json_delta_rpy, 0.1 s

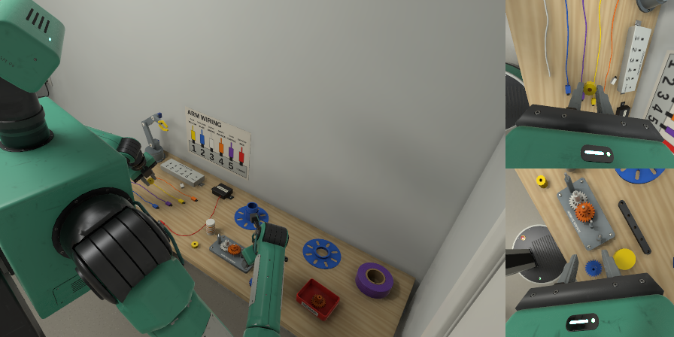R 496 -150 80, 9 40 -91, 98 -21 1, 46. L 478 399 109, 38 14 -92, 92 -1 38, 25. Base. Camera -59 -610 970, 61 53 -59, 68 -73 5

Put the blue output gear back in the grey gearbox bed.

{"right": {"position": {"x": -2.1, "y": -9.0, "z": -5.7}, "rotation": {"roll": -0.3, "pitch": 0.0, "yaw": -0.3}}, "left": {"grip": 0.11}}
